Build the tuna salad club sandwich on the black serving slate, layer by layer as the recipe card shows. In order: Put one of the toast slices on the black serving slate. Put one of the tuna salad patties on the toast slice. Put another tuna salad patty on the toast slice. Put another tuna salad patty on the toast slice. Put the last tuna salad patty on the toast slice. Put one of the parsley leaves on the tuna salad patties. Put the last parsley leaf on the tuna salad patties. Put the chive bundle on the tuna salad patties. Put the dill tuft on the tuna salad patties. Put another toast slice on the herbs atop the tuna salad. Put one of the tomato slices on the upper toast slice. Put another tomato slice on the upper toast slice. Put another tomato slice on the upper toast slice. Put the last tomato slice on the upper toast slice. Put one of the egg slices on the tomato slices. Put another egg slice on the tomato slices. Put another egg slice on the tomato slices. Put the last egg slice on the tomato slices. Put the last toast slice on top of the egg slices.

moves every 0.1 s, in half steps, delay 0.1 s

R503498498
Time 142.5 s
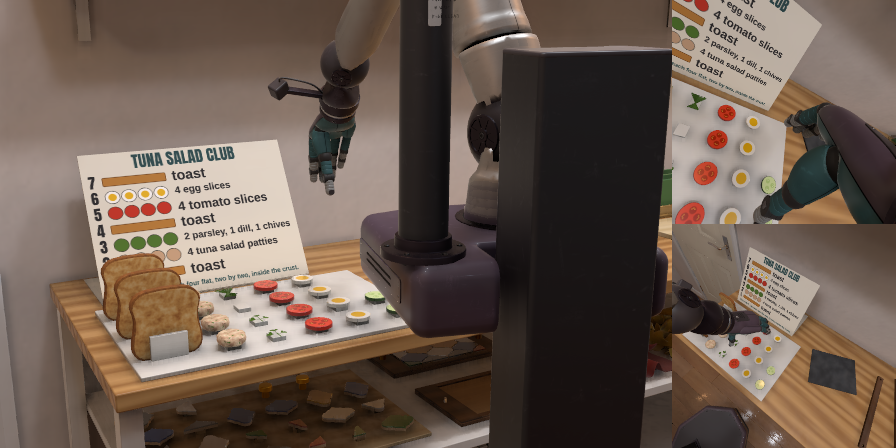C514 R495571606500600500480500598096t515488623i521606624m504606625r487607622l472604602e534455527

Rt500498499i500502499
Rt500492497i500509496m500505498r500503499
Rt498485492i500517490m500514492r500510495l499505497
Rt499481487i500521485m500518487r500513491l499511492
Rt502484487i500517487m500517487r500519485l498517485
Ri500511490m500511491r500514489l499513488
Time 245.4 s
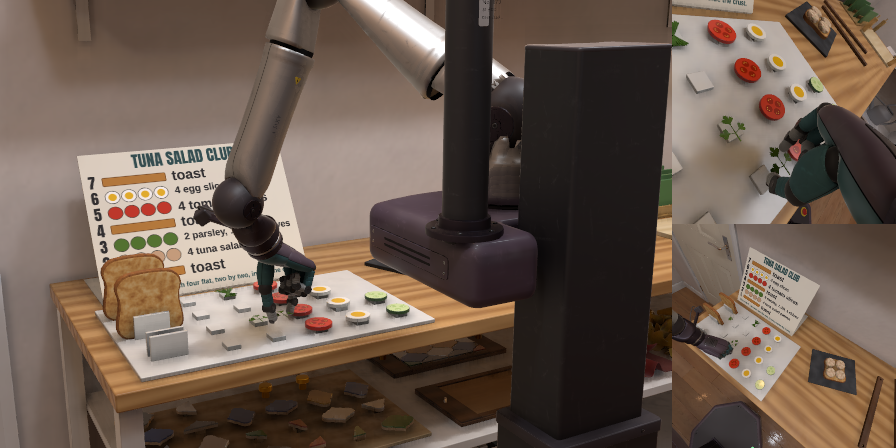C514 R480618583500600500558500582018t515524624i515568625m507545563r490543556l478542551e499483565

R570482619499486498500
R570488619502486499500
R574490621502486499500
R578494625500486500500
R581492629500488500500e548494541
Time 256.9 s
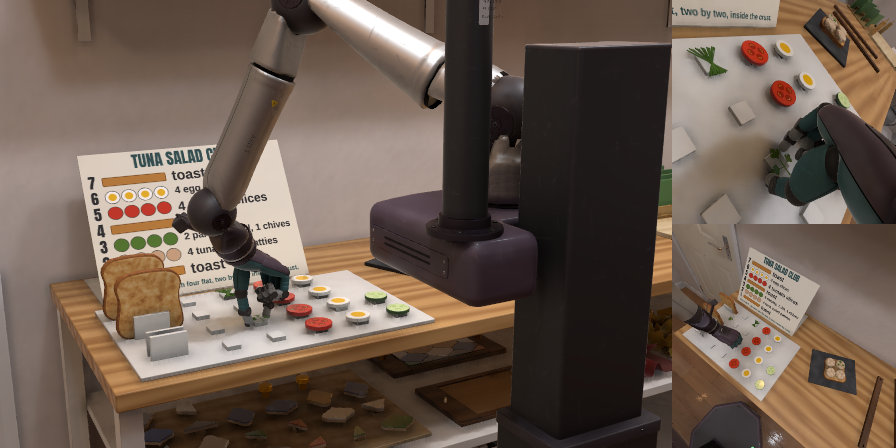C514 R466626593500600500561500580017t515523624i515567625m506543572r490540564l479540558e490495566

Rt501513497i502489497m500500497r500500497
Rt501512498m500500497r500500497l501501498
Rm500500497r500500497l500500498
hold
Rm500500497r500501497l500500498
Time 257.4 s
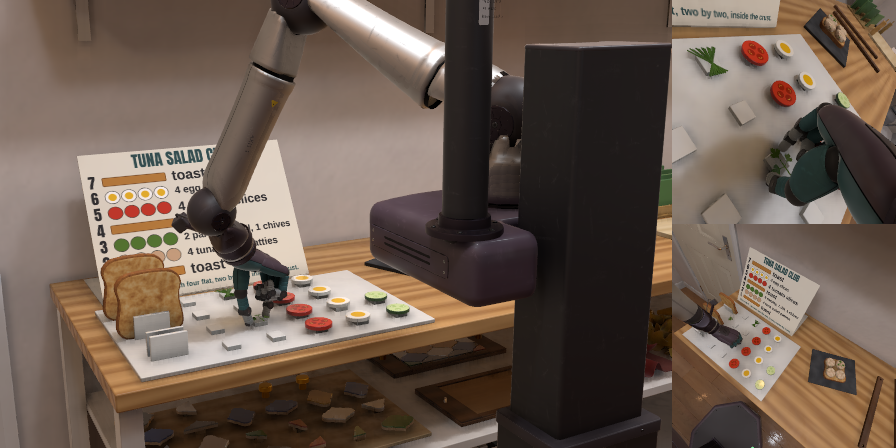C514 R466626593500600500561500580016t515524624i516567625m507543568r490540561l479540554e490495566

hold
R504494500
R508472502m500501498r500501498l500501499
R516448511500496500500e527456495
R537436538500490500500e544440504
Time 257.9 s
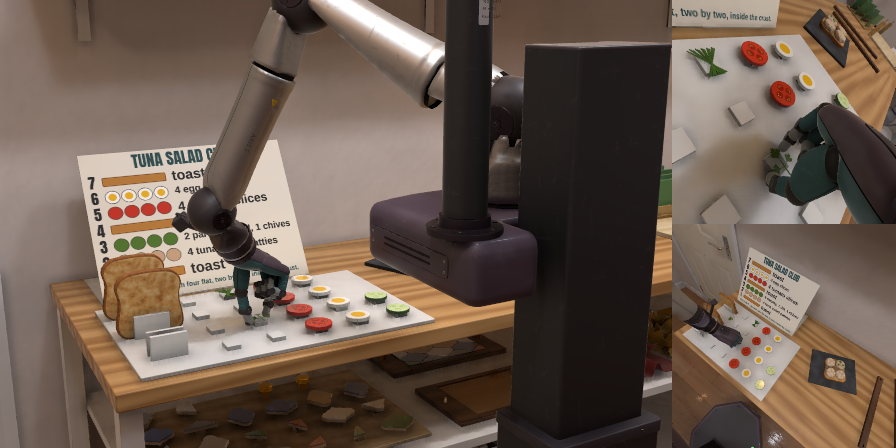C514 R466625593500600500561500580016t515524624i516567625m507543564r490541557l478540552e491494566

R560440569500484500500m500501499r500502499l500501499e556438515
R576458594500480500500e557450529
R583476606500476500500e553466533
R585488612500474500500e548478536
R587492613500474500500e547484539
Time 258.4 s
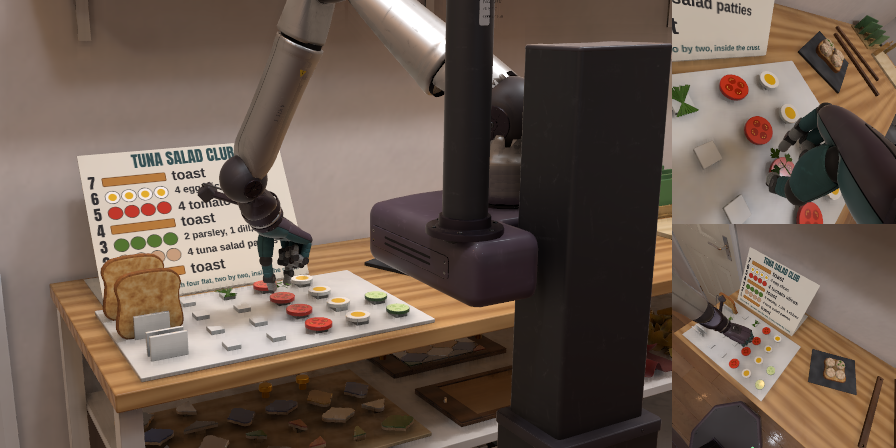C514 R477615606500600500552500586017t515524624i516567625m507545562r490543556l478542551e501484569

R592494613500476500500e545488540
R594496612500476500500e545494540
R594494612500476500500
R592490613500474500500
R594488612501476502500
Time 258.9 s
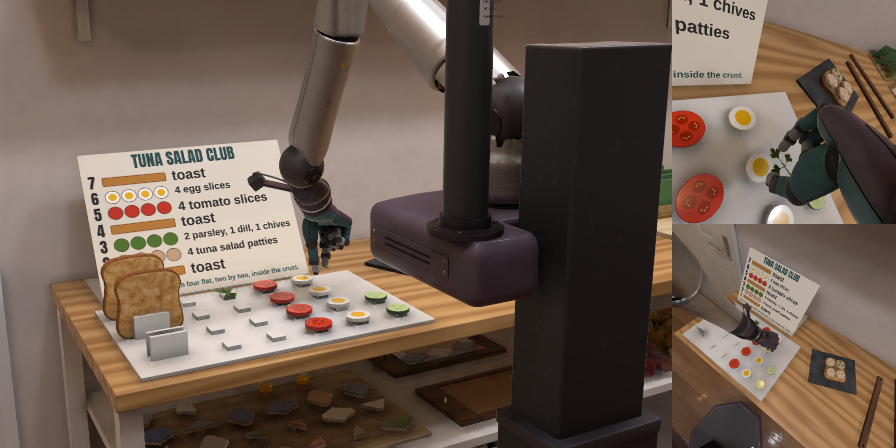C514 R497614632500600500534500594017t515524624i516567625m507545562r490543556l478542551e513481579

R595488613501476502500
R596490612501476502500
R595492613500474500500
R595490613502476499500
R594488616502476499500
